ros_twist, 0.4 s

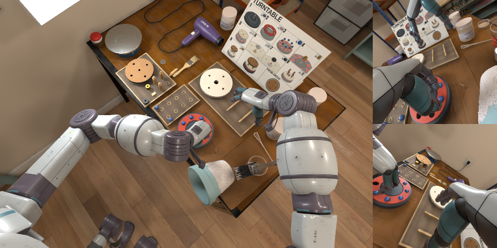R 899 -215 903, 1 0 -100, 38 92 0, 119, tips 21 -14 151, 30 130 153, 6 130 154. L 712 -102 832, 0 0 -100, -100 7 0, 27, tips 21 -34 153, 34 -82 155, 9 -82 155. Base. Camera 481 -184 1695, 29 18 -94, 51 -86 -1

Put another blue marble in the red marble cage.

right_twist: {linear: {x: 0.000, y: 0.000, z: 0.000}, angular: {x: 0.00, y: 0.00, z: 0.00}}
right_gripper: {position: 0.119}
right_thumb: {thumb_x: 0.000, thumb_y: 0.000, thumb_z: 0.000}
right_index: {index_x: 0.000, index_y: 0.000, index_z: 0.000}
right_middle: {middle_x: 0.000, middle_y: 0.000, middle_z: 0.000}
left_twist: {linear: {x: 0.020, y: 0.108, z: 0.037}, angular: {x: -0.01, y: 0.05, z: 0.26}}
left_gripper: {position: 0.026}
left_thumb: {thumb_x: 0.000, thumb_y: 0.000, thumb_z: 0.000}
left_index: {index_x: 0.000, index_y: 0.003, index_z: 0.000}
left_middle: {middle_x: 0.000, middle_y: 0.000, middle_z: 0.000}
cmd_vel: {linear: {x: 0.000, y: 0.000}, angular: {z: 0.000}}
